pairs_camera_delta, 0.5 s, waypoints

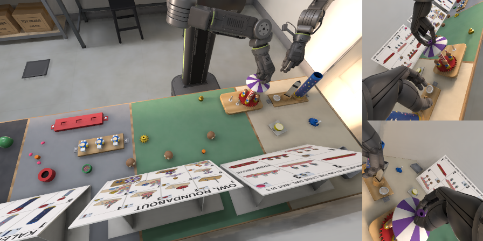R 347 -182 755, 0 51 86, 52 74 -43, 13, tips 13 24 104, 20 49 106, 4 51 105, -8 36 47, -18 35 43. L 485 -253 821, -3 50 87, 29 -83 48, 26, tips 13 -20 105, 20 -58 105, 5 -59 105, -9 -34 55, -18 -34 49. Base. Camera 726, 3 -49 -87

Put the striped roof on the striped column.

R: position x=+0 y=+6 z=+11 grip=-13 thumb thumb_x=+1 thumb_y=+19 thumb_z=-6 index index_x=-2 index_y=-11 index_z=-4 middle middle_x=+0 middle_y=-7 middle_z=-3 ring ring_x=+0 ring_y=-1 ring_z=+0 little little_x=+0 little_y=+0 little_z=+0 | L: position x=+0 y=+0 z=+0 grip=+1 thumb thumb_x=-1 thumb_y=+0 thumb_z=+0 middle middle_x=+0 middle_y=+0 middle_z=+0 ring ring_x=+0 ring_y=+0 ring_z=-1 little little_x=+0 little_y=+0 little_z=+0 | base forward=+0 left=+0 turn_left=+0.0
